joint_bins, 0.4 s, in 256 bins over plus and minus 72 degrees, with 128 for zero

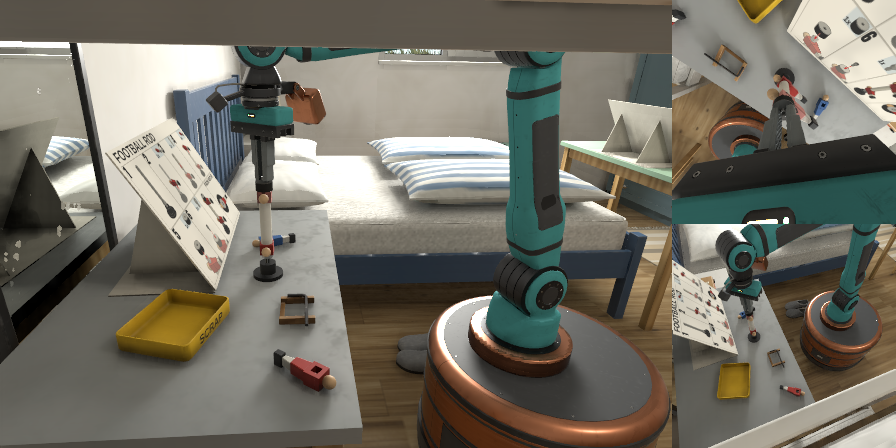R joints -25 7 90 0 83 142, 672 281 211, 0 0 -100, 89 -45 -1, 9. Camera 451 1026 414, 11 -92 -37, -99 -12 2

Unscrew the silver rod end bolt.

128 128 128 127 128 43 1
